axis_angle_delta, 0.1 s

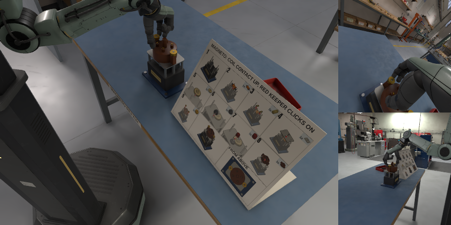R 326 -356 186, 0 0 -100, 97 -26 0, 55, tips 19 20 148, 31 95 150, 7 92 148, -14 49 79. Base. Camera -461 -545 738, 63 12 -77, 17 -98 -2

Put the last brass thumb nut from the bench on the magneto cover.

position: 0.7 1.3 0.1; rotation: -0.87 0.23 -0.44 0.4; gripper: 5.3; thumb: 0.0 0.0 0.0; index: -0.1 -0.4 0.0; middle: 0.1 0.1 0.1; ring: 0.0 0.0 0.1
